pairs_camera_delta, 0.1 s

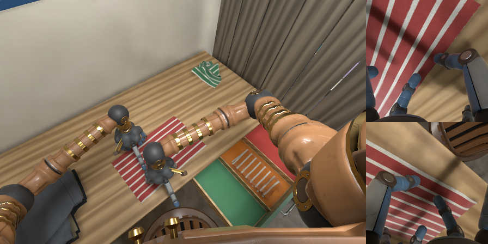R -99 263 870, 0 54 84, -87 41 -26, 44, tips 0 -32 179, 146 0 158, 0 32 179, -146 0 158. L -260 126 959, 0 55 84, -87 41 -27, 44, tips 0 32 179, 146 0 158, 0 -32 179, -145 0 159. Base. Head -15 57. Camera 1738, 0 -54 -84

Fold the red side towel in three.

R: position x=-1 y=+10 z=+15 rotation rx=+0.1 ry=-0.2 rz=+0.1 grip=+1 thumb thumb_x=+0 thumb_y=+0 thumb_z=+0 index index_x=+0 index_y=+0 index_z=-1 middle middle_x=+0 middle_y=+0 middle_z=+0 ring ring_x=+0 ring_y=+0 ring_z=+0 | L: position x=-1 y=+9 z=+15 rotation rx=+0.2 ry=+0.0 rz=+0.0 grip=+1 thumb thumb_x=+0 thumb_y=+0 thumb_z=+0 index index_x=+0 index_y=+0 index_z=+0 middle middle_x=+0 middle_y=+0 middle_z=+0 ring ring_x=-1 ring_y=+0 ring_z=-1
